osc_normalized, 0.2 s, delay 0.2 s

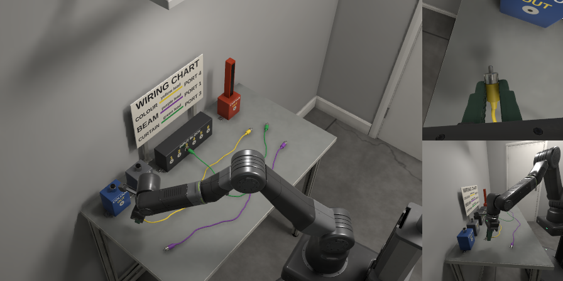R 687 285 78, 25 8 -97, 29 -96 0, 15. Camera -45 949 1571, 36 -56 -74, -84 -55 1

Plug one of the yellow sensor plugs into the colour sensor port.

[0.145, -0.032, -0.048, 0.002, -0.009, -0.211, 1.00]
